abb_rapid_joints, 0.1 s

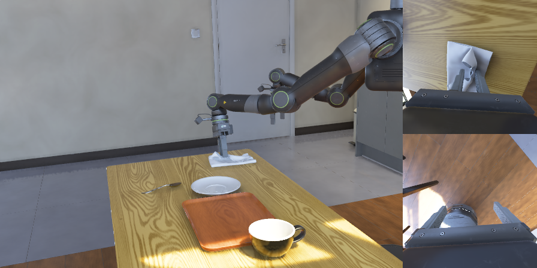R joints 38 5 76 7 -112 9, 597 -201 814, 0 0 -100, 0 -100 0, 110. L joints 51 10 39 -1 -103 45, 628 289 775, -22 22 -95, 64 -70 -31, 25. Torso joints 695. Camera -158 1711 1271, 51 -82 -24, -86 -52 -6
T_ROB_R: MoveAbsJ [38.1,4.5,75.6,7.0,-112.4,8.9], vmax, fine, tool0;
T_ROB_R: g_MoveTo 110.0;
T_ROB_L: MoveAbsJ [51.3,9.7,39.0,-1.1,-102.5,44.7], vmax, fine, tool0;
T_ROB_L: g_MoveTo 24.9;
Set_torso [695.3];

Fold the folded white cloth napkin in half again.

T_ROB_L: MoveAbsJ [51.7,9.7,39.6,-1.1,-103.5,44.8], vmax, fine, tool0;
